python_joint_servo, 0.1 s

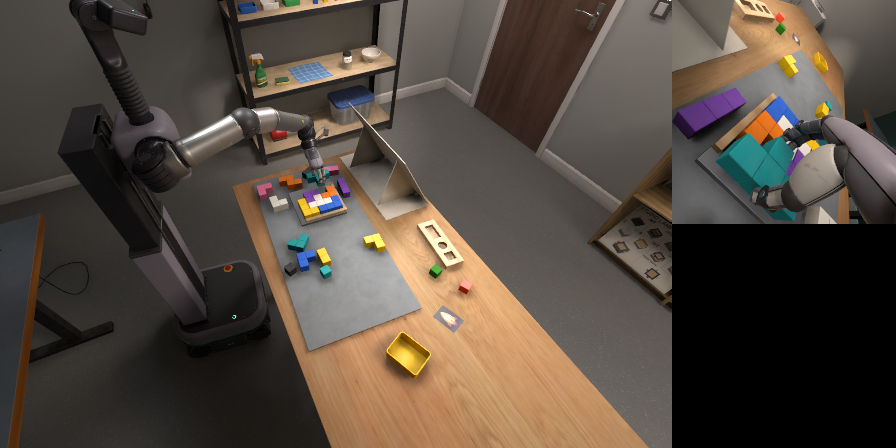R joints 104 -16 26 51 -57 -81 135, 566 -18 910, 0 0 -100, 7 -100 0, 54, tips 13 7 105, 20 73 106, 5 73 105, -8 36 47. Torso joints 814. Base. Camera 334 -1023 1820, 18 62 -76, 95 -30 -1
arm.servo_j([1.820, -0.284, 0.458, 0.894, -0.990, -1.408, 2.362])
arm.gripper.move(0.054)
arm.move_thumb(0.013, 0.007, 0.105)
arm.move_index(0.020, 0.073, 0.106)
arm.move_middle(0.005, 0.073, 0.105)
arm.move_ring(-0.008, 0.036, 0.047)
torso.move(0.814)
base.move(0.000, 0.000, 0.000)

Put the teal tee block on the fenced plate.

arm.servo_j([1.825, -0.280, 0.458, 0.904, -0.993, -1.401, 2.360])
arm.gripper.move(0.039)
arm.move_thumb(0.015, 0.034, 0.100)
arm.move_index(0.019, 0.058, 0.105)
arm.move_middle(0.004, 0.057, 0.102)
arm.move_ring(-0.008, 0.035, 0.048)
